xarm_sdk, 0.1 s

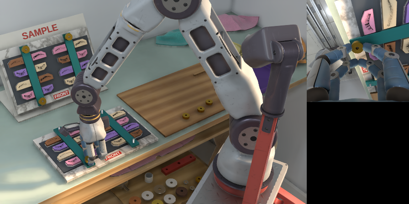R 707 141 46, -4 -5 -100, 77 -64 0, 19, tips 18 -18 147, 18 17 146, -18 6 142, -18 -6 143. Base. Camera 94 1056 1051, 34 -73 -59, -89 -46 5
arm.set_servo_cartesian([707.1, 141.3, 46.3, -179.9, 3.9, 49.9])
arm.set_gripper_position(126)
arm.move_thumb(18.0, -18.0, 146.6)
arm.move_index(18.4, 16.8, 146.3)
arm.move_middle(-18.4, 6.4, 142.5)
arm.move_ring(-18.4, -6.2, 143.1)
base.move(0.0, 0.0, 0.0)

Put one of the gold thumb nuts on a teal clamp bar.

arm.set_servo_cartesian([702.1, 149.7, 45.9, -179.9, 3.8, 17.9])
arm.set_gripper_position(28)
arm.move_thumb(18.3, -6.9, 142.4)
arm.move_index(18.4, 1.6, 140.4)
arm.move_middle(-18.4, 2.9, 141.0)
arm.move_ring(-18.4, -1.9, 141.3)
base.move(0.1, 0.2, 0.0)
